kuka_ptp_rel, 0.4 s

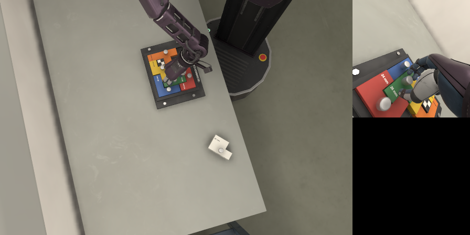R joints 106 27 -136 122 52 -75 132, 457 -130 60, -4 -5 -100, 89 -46 -2, 31, tips 16 16 104, 20 63 104, 4 58 102, -7 27 57, -16 28 52. Torso joints 638. Base. Camera 745 32 1130, -14 -8 -99, -48 88 0

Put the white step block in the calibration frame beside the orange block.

GRIP(33.1)
SET_thumb({thumb_x -0.9, thumb_y 2.5, thumb_z -0.6})
SET_index({index_x -1.2, index_y -1.2, index_z 0.3})
SET_middle({middle_x -0.5, middle_y 0.0, middle_z 2.5})
